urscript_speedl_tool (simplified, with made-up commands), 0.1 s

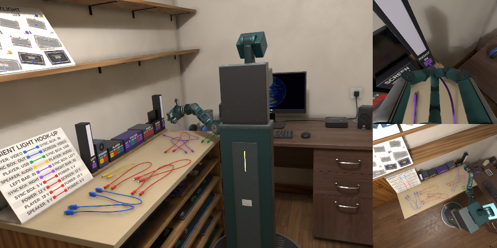R -158 508 2173, -53 56 64, 79 60 14, 2, tips 0 -10 152, 8 5 149, -7 4 149. Base. Camera 1426, -2 25 97, 100 9 0

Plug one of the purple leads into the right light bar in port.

speedl(in_tool([-0.022, -0.005, 0.029, 0.13, 0.61, -0.66]), a=5)
rq_move(255)
set_thumb([0.000, 0.000, 0.000])
set_index([0.000, 0.000, 0.000])
set_middle([0.000, 0.000, 0.000])
set_base([0.000, 0.000, 0.00])
